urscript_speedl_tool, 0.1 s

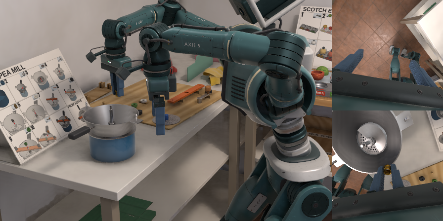R -175 608 1717, 0 100 1, -65 0 76, 17. L -33 522 1255, 0 100 0, -10 0 100, 110. Base. Camera 1658, -1 37 93, 100 3 0

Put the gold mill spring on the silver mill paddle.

speedl(in_tool([0.131, -0.090, -0.032, 0.00, 0.00, 0.00]), a=5) # right
rq_move(255) # right
speedl(in_tool([0.000, 0.000, 0.000, 0.00, 0.00, 0.00]), a=5) # left
rq_move(0) # left
set_base([0.000, 0.000, 0.00])
